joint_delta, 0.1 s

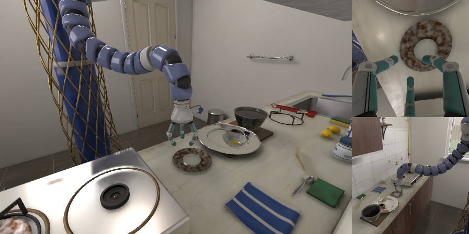R joints 56 11 -25 16 -42 -34 46, 724 -502 73, 3 -4 -100, 15 -99 5, 60, tips 0 -38 147, 33 19 147, -33 19 147. Torso joints 788. Camera 804 -1094 433, -16 91 -39, 98 17 -1

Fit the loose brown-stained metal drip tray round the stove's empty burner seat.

R515507512482534504577500t500500500i500500500m500500500
